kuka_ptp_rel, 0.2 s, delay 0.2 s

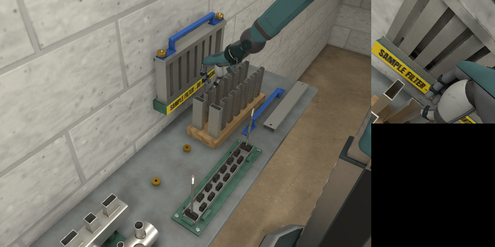R joints 93 39 107 -7 0, 44 -599 204, 0 -7 -100, -5 -100 7, 14, tips 15 32 124, 21 61 126, 4 61 125. Torso joints 803. Base. Camera 834 -126 844, -60 -44 -67, -60 80 0

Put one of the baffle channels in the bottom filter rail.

PTP_REL {A1 -0.10, A2 0.09, A3 -0.09, A4 0.02, A5 0.04}
GRIP(13.9)
SET_base({forward 0.3, left 0.0, turn_left 0.06})
